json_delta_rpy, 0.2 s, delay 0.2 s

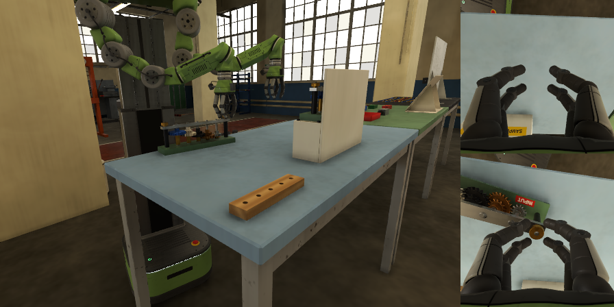R 342 240 982, 0 0 -100, -39 92 0, 20, tips 19 -18 147, 18 18 146, -18 18 147, -18 -18 147. L 262 585 1044, 1 0 -100, -26 97 0, 38, tips 18 27 147, 18 -27 146, -18 -27 147, -18 27 147. Base. Camera 1320 -308 1118, -83 48 -27, 51 86 -3

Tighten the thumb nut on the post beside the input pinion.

{"right": {"position": {"x": 0.2, "y": -0.1, "z": -0.1}, "rotation": {"roll": 0.0, "pitch": 0.1, "yaw": 18.2}}}
